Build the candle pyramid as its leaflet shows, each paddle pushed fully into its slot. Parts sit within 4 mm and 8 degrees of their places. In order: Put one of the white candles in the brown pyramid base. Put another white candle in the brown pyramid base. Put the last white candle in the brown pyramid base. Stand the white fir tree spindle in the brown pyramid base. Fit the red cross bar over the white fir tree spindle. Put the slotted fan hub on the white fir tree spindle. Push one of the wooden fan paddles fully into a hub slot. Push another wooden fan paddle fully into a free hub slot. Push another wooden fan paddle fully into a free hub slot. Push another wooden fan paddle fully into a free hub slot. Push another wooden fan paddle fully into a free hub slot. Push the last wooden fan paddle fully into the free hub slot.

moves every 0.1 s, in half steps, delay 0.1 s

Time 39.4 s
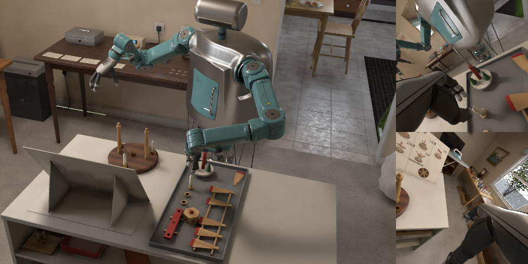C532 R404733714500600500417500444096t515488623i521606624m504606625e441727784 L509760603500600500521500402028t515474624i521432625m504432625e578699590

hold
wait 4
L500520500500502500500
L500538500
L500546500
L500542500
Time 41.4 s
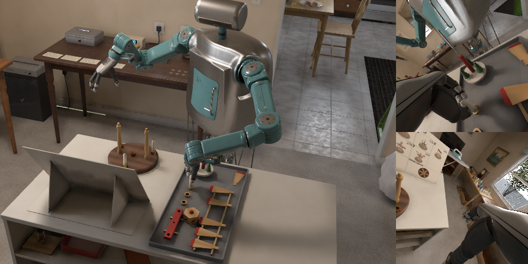C532 R404733714500600500417500444096t515488623i521606624m504606625e441727784 L509773603500600500520500402019t515470624i521437625m504436625e575704591

Lt500497500i500505500m500504500
Lt500496500i500506500m500504500
Li500506500m500504500
Lt500496500i500506500m500504500
Lt500501500i500503499m500505500
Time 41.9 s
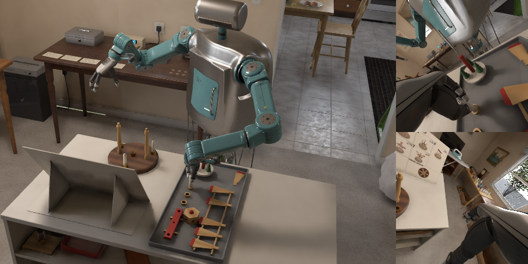C532 R404733714500600500417500444096t515488623i521606624m504606625e441727784 L509773603500600500520500402008t515466624i521445626m504442625e575704591

Lt500498499i500503499m499500500
Lt500493498i500504498m500500499
L500496500t501488497i500505498m500500499
L500492500t501489497i499506498m500502499
L500482500m500505498
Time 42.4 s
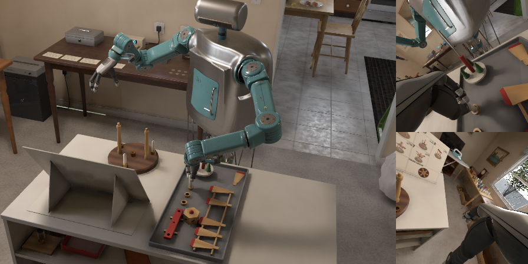C532 R404733714500600500417500444096t515488623i521606624m504606625e441727784 L509773603500600500520500402004t515464624i521448625m504441625e575704591

L500470500i499506498
L500464500m501506498
L500462500t500491497e507478496
L500468500
L500482500
